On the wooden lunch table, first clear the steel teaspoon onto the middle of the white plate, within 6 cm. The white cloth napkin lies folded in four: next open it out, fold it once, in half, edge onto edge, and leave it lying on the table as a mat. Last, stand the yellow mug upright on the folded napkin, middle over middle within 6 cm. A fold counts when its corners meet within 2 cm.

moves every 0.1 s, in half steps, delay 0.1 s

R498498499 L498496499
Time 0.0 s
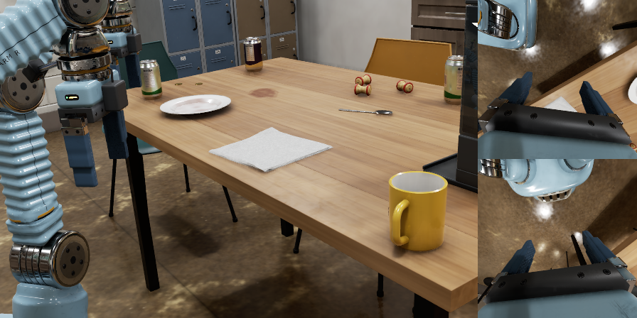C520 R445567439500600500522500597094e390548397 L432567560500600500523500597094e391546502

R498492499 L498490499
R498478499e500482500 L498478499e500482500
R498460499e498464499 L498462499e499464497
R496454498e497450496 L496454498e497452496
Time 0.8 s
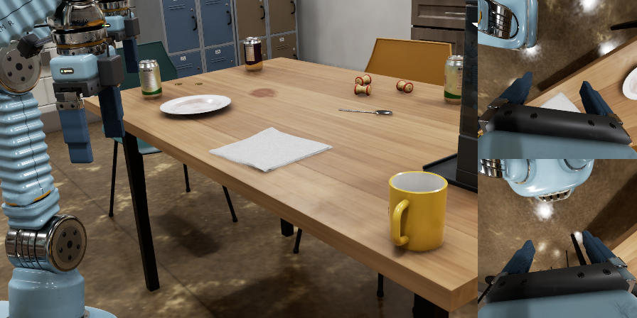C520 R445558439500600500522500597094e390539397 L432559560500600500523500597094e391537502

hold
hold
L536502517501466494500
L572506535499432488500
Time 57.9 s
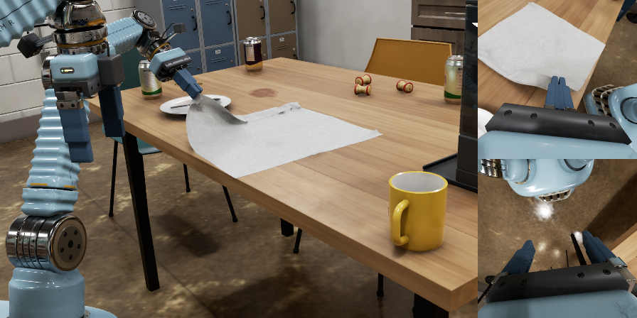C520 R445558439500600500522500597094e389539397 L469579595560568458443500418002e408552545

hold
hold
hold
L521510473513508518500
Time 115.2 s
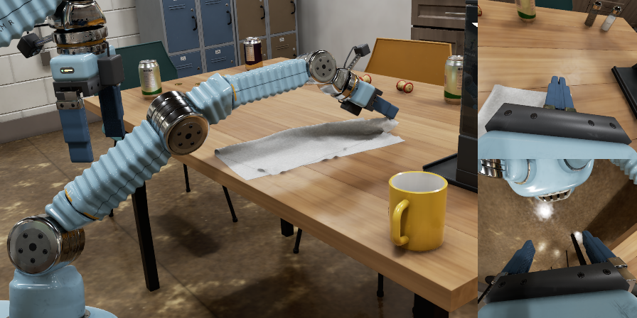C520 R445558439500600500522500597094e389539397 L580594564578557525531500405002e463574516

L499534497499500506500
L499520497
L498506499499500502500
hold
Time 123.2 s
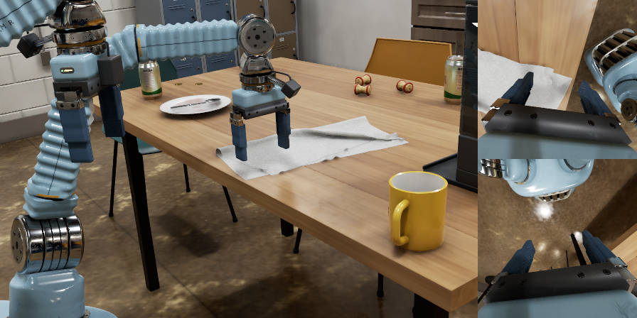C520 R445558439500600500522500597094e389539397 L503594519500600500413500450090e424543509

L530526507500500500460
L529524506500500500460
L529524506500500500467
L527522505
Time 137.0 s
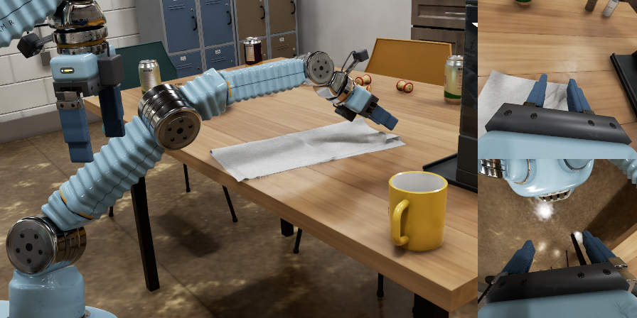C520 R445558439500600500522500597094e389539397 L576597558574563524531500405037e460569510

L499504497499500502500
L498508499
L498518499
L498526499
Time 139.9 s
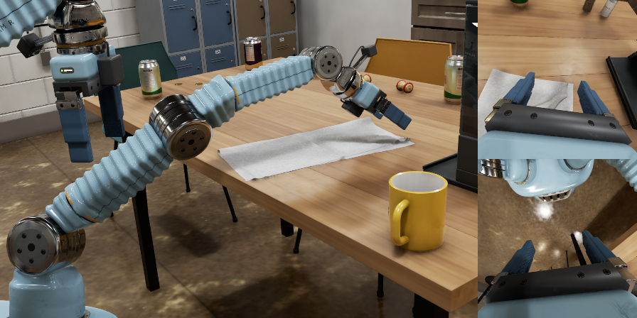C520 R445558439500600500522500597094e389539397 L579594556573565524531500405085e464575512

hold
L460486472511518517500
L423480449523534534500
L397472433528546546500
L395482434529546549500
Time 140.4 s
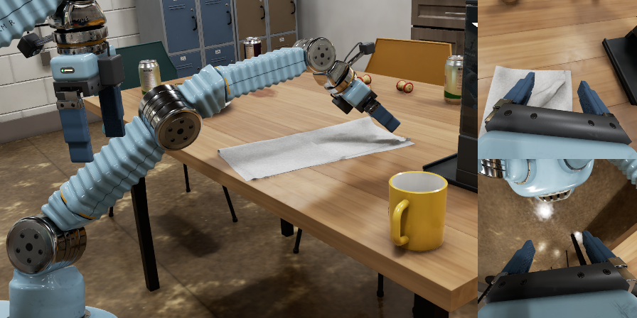C520 R445558439500600500522500597094e389539397 L570592550566572520516512402085e460569509

L395490434524550549500
L391494432522552548500
L391496436517554545500
L389498436515556544500
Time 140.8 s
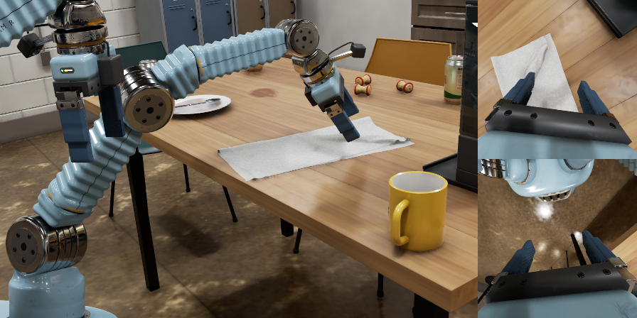C520 R445558439500600500522500597094e389539397 L550591538547587514477528407085e449557504

L389498440511556544500
L385500440509558543503e453470491
L386504443504560540500e451470499
L385508444500560538500
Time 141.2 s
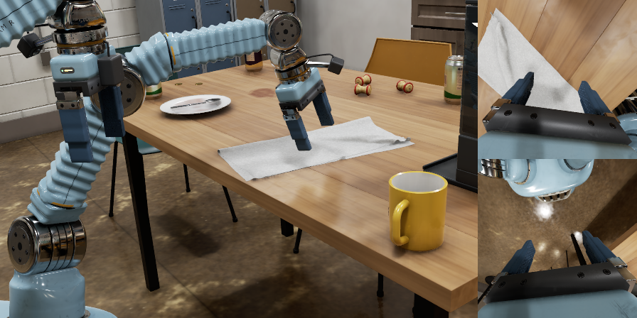C520 R445558439500600500522500597094e390539397 L526592525523597506432520429088e436548502

L383510448498560539500
L390512452497558537500
L425508467498540526500
hold
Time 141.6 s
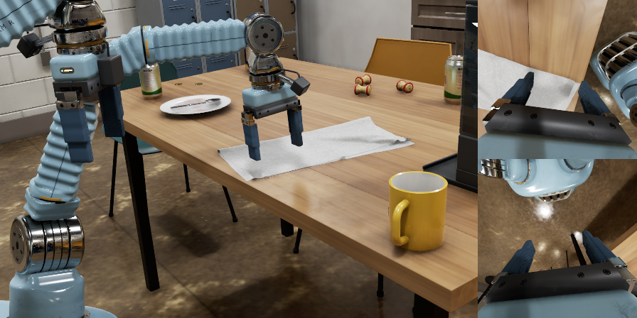C520 R445558439500600500522500597094e390539397 L506594516502600500409502458088e426544506

hold
L498498499499500502500
hold
hold
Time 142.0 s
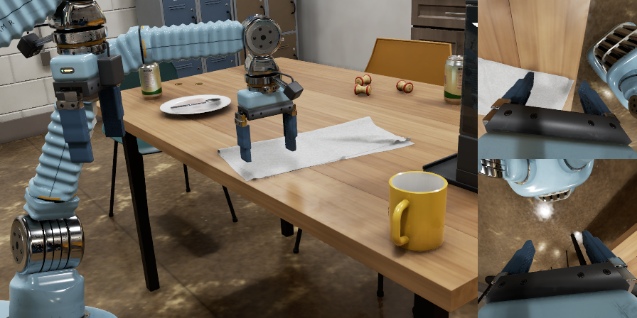C520 R445558439500600500522500597094e389539397 L506594516500600500409500460088e426544506

hold
L517474471513520496503
L538452441526542489504
L552436417535556484500
L553436419535558484500
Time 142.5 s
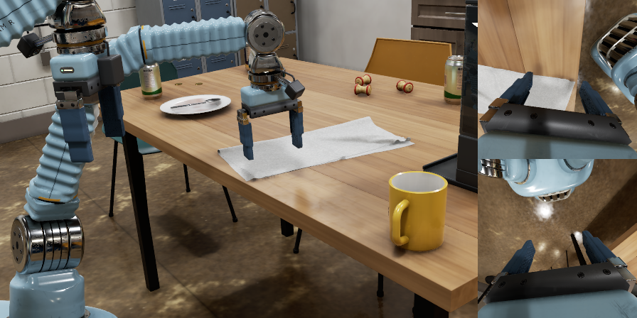C520 R445558439500600500522500597094e389539397 L509590511503600508404505472092e428544502

L555438420537558485500
L550446425534554486500
L534464448522536489500e515510472
Le509504505
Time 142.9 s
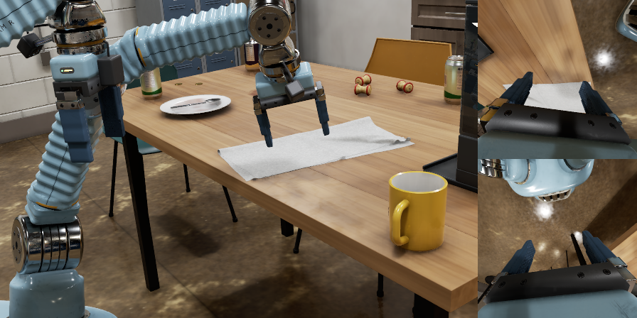C520 R445558439500600500522500597094e389539397 L520579495520594527402517513092e432547490

L502496501501502498500e507500522
Le508500524
L506492488505508498500
L528480456517526493500
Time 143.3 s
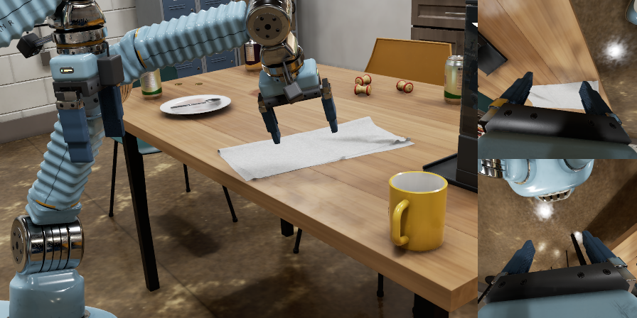C520 R445558438500600500522500597094e389539397 L522577493524593529404518520092e433547492

L549474424529544488500e522516457
L560478407532554485500e522520453
L562484406532556485500
L562490402532554485500
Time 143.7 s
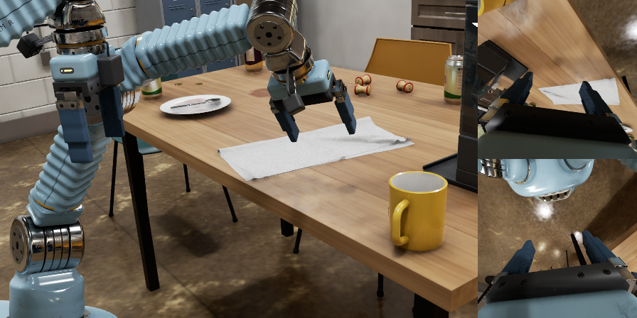C520 R445558438500600500522500597094e389539397 L530574481537586535413519545092e437550486

L562492402533554484500
L564494398533554484500
L562494399532554485500
L562496399532554485500e528536460
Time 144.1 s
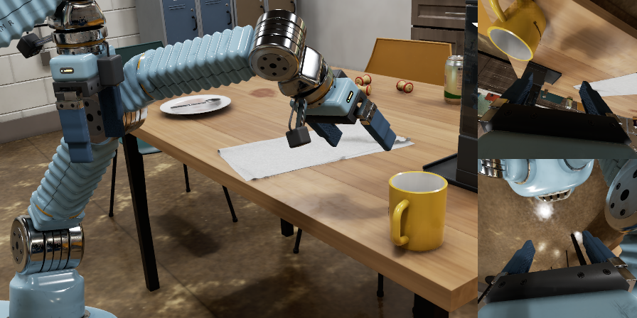C520 R445558438500600500522500597094e389539397 L543573462558573535438512577092e441555475

L552496412530548486500e527532474
L531496449e518520487
L509494482505510496500e506506497
L500494500
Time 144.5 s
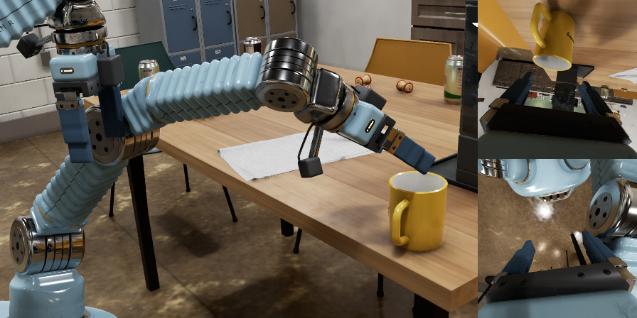C520 R445558438500600500522500597094e389539397 L553573445573562529464500593092e446561469

hold
hold
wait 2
L498496504
hold
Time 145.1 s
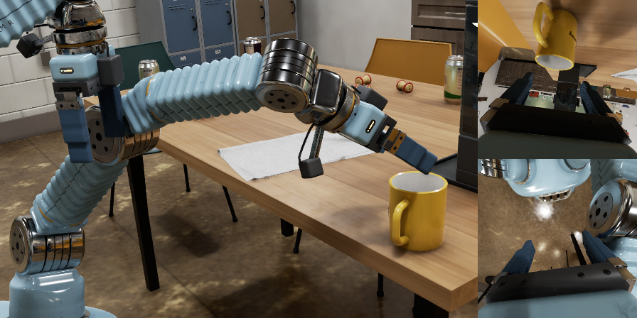C520 R445558438500600500522500597094e389539397 L553573445574562528465500593092e445561469

hold
hold
L477500544478480504500
L456504588454460506500
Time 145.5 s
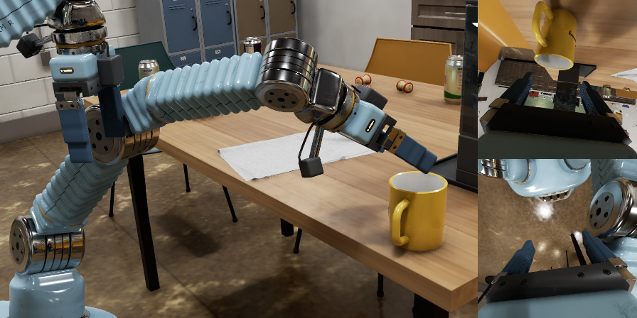C520 R445558438500600500522500597094e389539397 L552573447572563528461504592092e445559471

L443502617438448506500
L444504613437448508500
L451506612439446509500
L457510613441446505500
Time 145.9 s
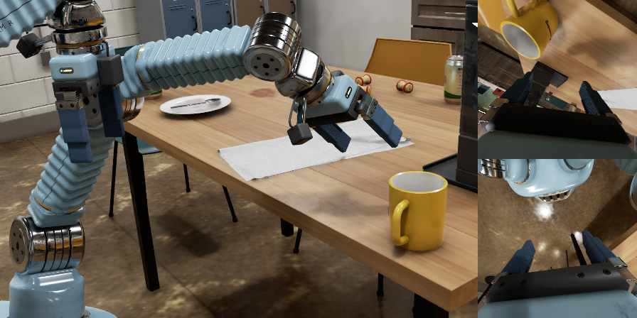C520 R445558438500600500522500597094e389539397 L543574467561576523435532569092e438551485

L470518610445444501500
L479522613448442496500
L489526616451440495500
L496526615452438493500
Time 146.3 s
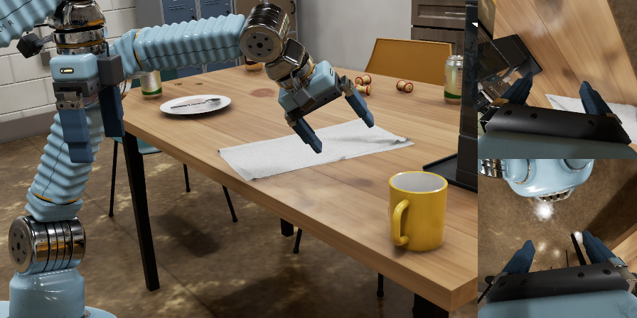C520 R445558438500600500522500597094e389539397 L538578489554582515417550524092e431546500

L510526611452440493500
L524526610451440490500
L543522604452440484500
L556520599454438480500
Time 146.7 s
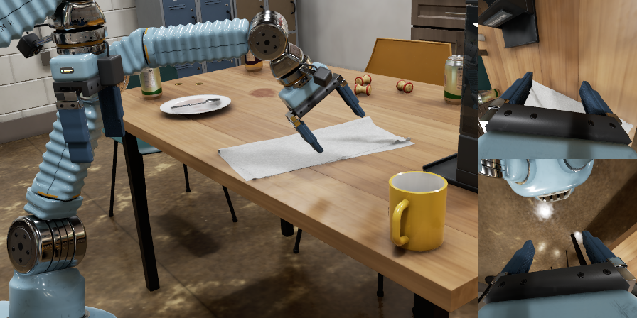C520 R445558439500600500522500597094e389539397 L541584511554584510421554471092e430546510

L567518596454438480500
L574518592453440478500
L576518587450442474500
L577516581448444471493
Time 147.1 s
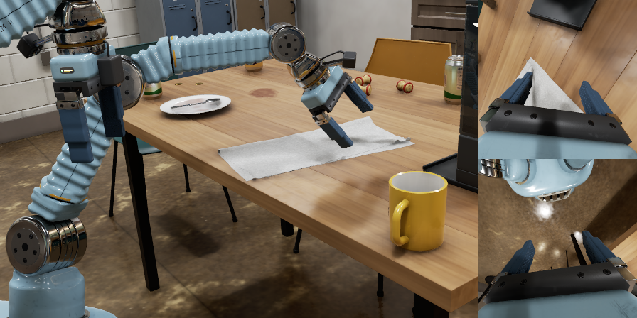C520 R445558439500600500522500597094e389539397 L554589530561579507450546427092e438551513

L577514576446446465500
L577514569447448463489
L578514567446448461500
L573514563447450463500
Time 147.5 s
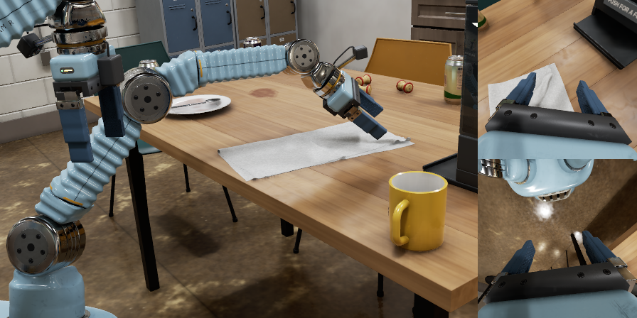C520 R445558439500600500522500597094e389539397 L569593545575566506490520403081e448559517

L548508543466466475500
L519498515486486488500
hold
hold
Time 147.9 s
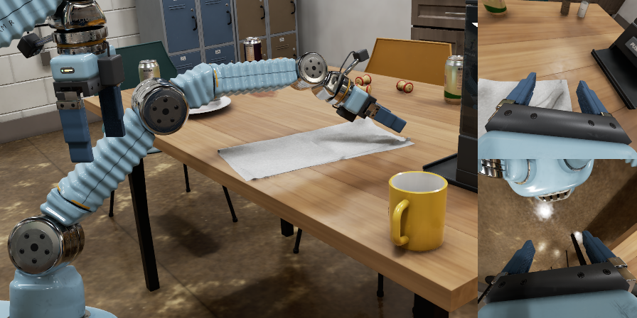C520 R445558439500600500522500597094e389539397 L578594553582556509511499401081e454565520

hold
L499496497
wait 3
L498494495
hold
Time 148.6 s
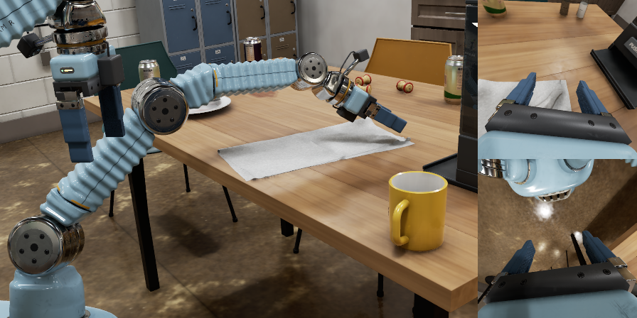C520 R445558439500600500522500597094e389539397 L578594552582556509510500401081e454565520

hold
hold
L507502504500500500473
L516508508500500500460
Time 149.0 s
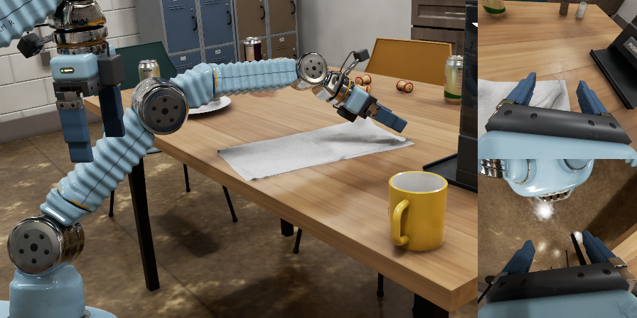C520 R445558439500600500522500597094e389539397 L578594552582556509510500401072e455566520

L521514511500500500460
L519514512500500500460
L519512512501500498460
L519510512501500498471
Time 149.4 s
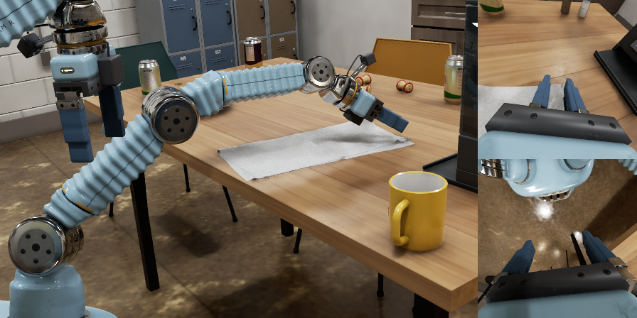C520 R445558439500600500522500597094e389539397 L582597554582556508510500401022e459571521

L512506506
L504502502
L499506497
L500516496
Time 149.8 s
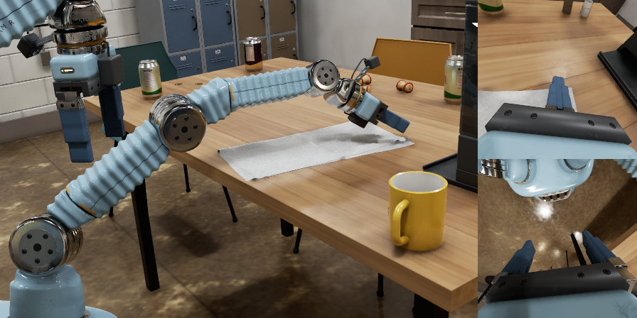C520 R445558439500600500522500597094e389539397 L585599556582556509510500401000e462575522

L502518492
L504510488
L505502482
L506498480
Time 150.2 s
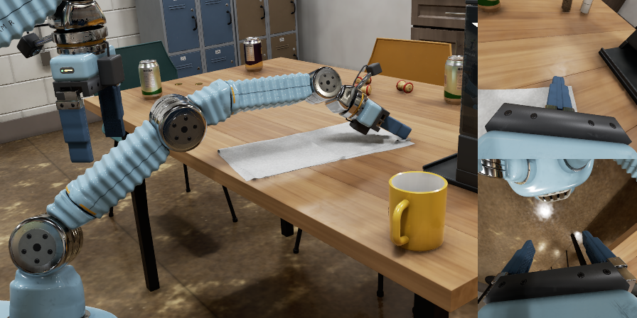C520 R445558439500600500522500597094e389539397 L586603554583556509510500401000e462575522

L507498479
L507496479
L507496479
L506496480
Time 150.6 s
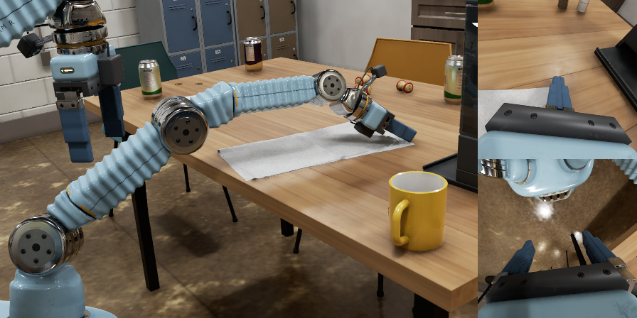C520 R445558439500600500522500597094e389539397 L587603550583556509510500401000e463576520

L503498486
L499500493
hold
L498498499
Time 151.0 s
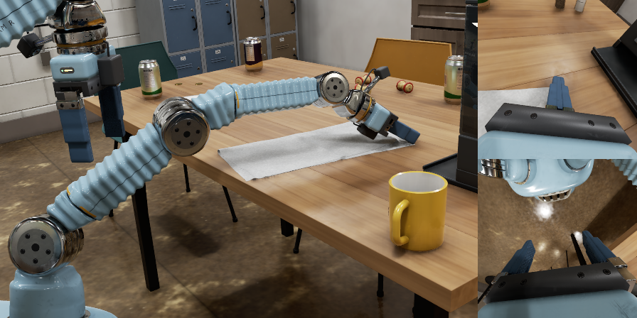C520 R445558439500600500522500597094e389539397 L588604548583556509510500401000e463576518

hold
L498496499
L498488499
L496480500500500500513
L490472502
L485472503500500500527
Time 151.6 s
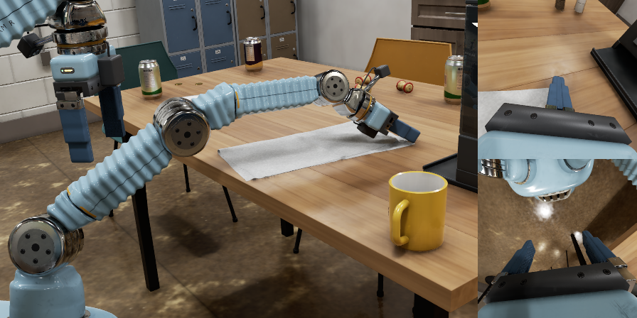C520 R445558439500600500522500597094e389539397 L588602548582556509510500401012e463576518

L478474504
L474476507500500500524
L471476508
L471478508500500500524
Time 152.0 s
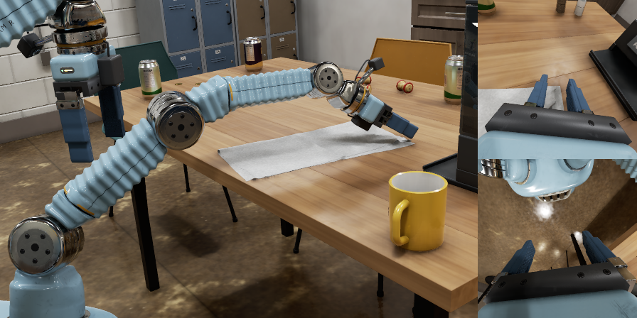C520 R445558439500600500522500597094e389539397 L585598549582556508510500401046e460572519

L469478507
L472480506
L480484503
hold
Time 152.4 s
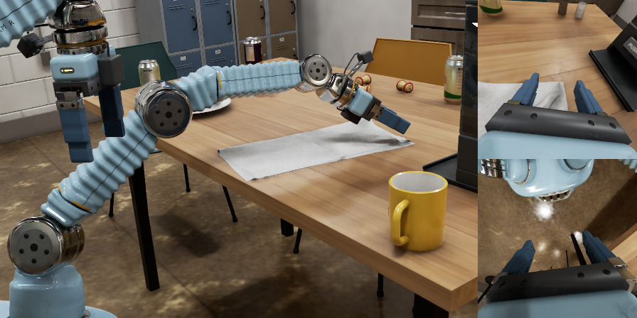C520 R445558439500600500522500597094e389539397 L579595551583556508510500401070e455566519

hold
hold
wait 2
L471486474522520514509
L441478449542540527517
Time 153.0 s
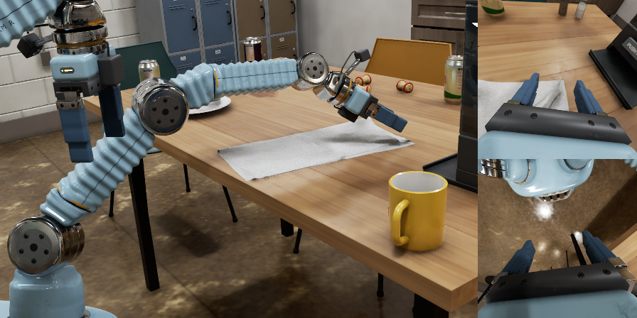C520 R445558439500600500522500597094e389539397 L578594551582556508510500401070e454565519

L421470432554554535500
L421474432556554536509
L423476431556556536500
L424474429556558536500
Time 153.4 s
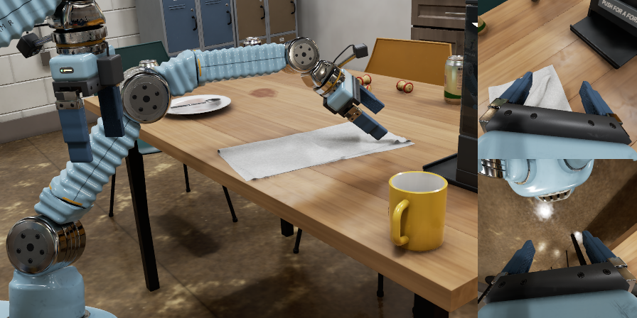C520 R445558439500600500522500597094e389539397 L566590540572569505477530407094e447557516

L423472422551562531500
L425470414550564526500
L428468408546568524500
L434468402546570524500
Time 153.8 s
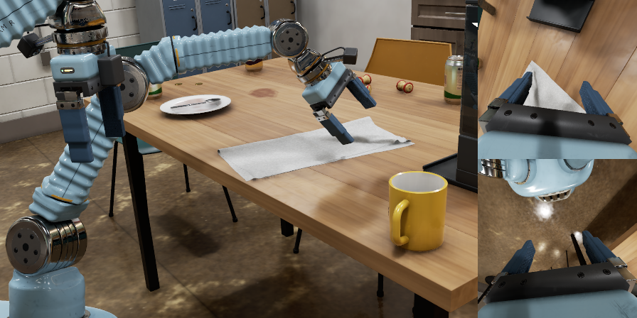C520 R445558439500600500522500597094e390539397 L552586526559581506437550440094e439551512

L445470397545570521500
L458472395545568517500
L477472389544568511500
L489470382543570509500
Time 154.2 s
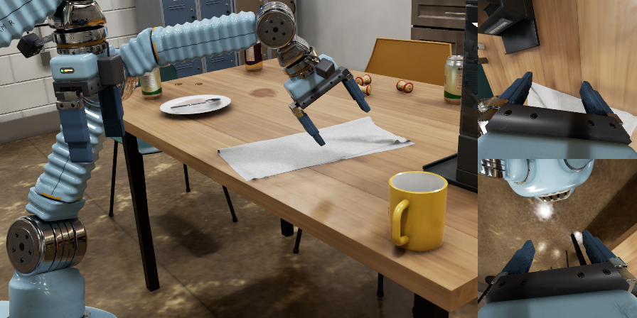C520 R445558439500600500522500597094e390539397 L541580507550586506414550491094e434547508

L501474381541570508500
L505476378541570508500
L512482382546568503500
L516486387547566497500
